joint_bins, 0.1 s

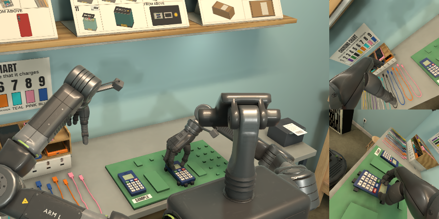R joints 66 39 -46 87 93 -87 -48, 510 -163 45, 0 0 -100, 5 100 0, 26, tips 15 26 124, 24 67 125, 6 67 125, -10 40 67, -21 39 59. L joints 114 49 -67 106 80 -101 53, 479 216 304, 0 0 -100, -100 0 0, 96, tips 15 12 123, 21 -106 124, 4 -106 125, -13 -107 122, -28 -104 102. Torso joints 235. Base. Camera -423 478 864, 76 -46 -46, -49 -87 6

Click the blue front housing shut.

129 128 128 128 128 127 129 73 128 126 128 128 129 128 128 129 128 128 128 128 128 128 128 128 128 128 128 128 128 128 255 128 128 128 128 128 128 128 128 128 128 128 128 128 128 128 128 128 128 128
